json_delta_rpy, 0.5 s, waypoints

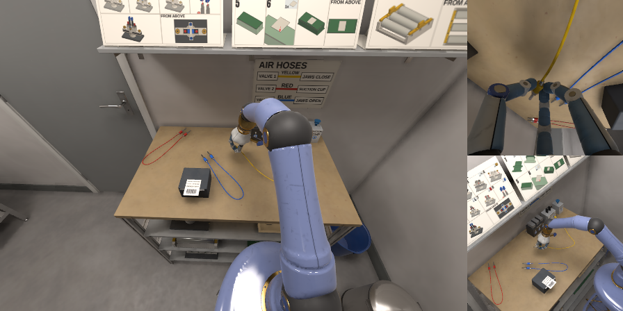R 641 168 81, 19 22 -96, -64 77 5, 7, tips 0 -24 146, 5 2 147, -6 1 147. Base. Camera 20 154 694, 68 3 -73, 4 -100 0

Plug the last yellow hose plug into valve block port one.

{"arm": {"position": {"x": 30.8, "y": -90.7, "z": -14.2}, "rotation": {"roll": -0.6, "pitch": -0.5, "yaw": -34.9}, "grip": 0.10, "thumb": {"thumb_x": 0.0, "thumb_y": 13.9, "thumb_z": -6.0}, "index": {"index_x": -20.0, "index_y": -10.0, "index_z": -14.0}, "middle": {"middle_x": 21.5, "middle_y": -10.5, "middle_z": -15.0}}}
